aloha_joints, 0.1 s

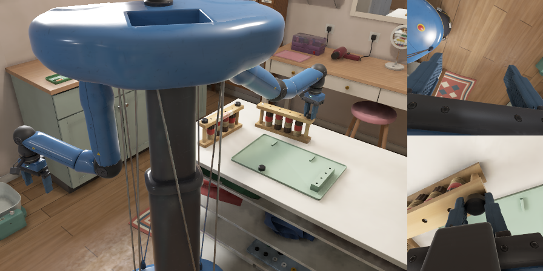R joints 62 49 48 0 -96 2, 365 -760 947, 0 0 -100, -90 -43 0, 30. L joints 62 -9 118 0 -109 -102, 219 472 864, 0 0 -100, 64 77 0, 94. Torso joints 721. Base. Camera -1007 152 1768, 82 -23 -52, -26 -97 2
[1.074, -0.160, 2.055, 0.003, -1.896, -1.773, 1.00, 1.088, 0.847, 0.830, -0.002, -1.679, 0.035, 0.32, 0.721, 0.000, 0.000, 0.000]

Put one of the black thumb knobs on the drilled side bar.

[1.071, -0.160, 2.057, 0.002, -1.897, -1.770, 1.00, 1.087, 0.844, 0.823, -0.001, -1.669, 0.187, 0.00, 0.721, 0.000, 0.000, 0.000]
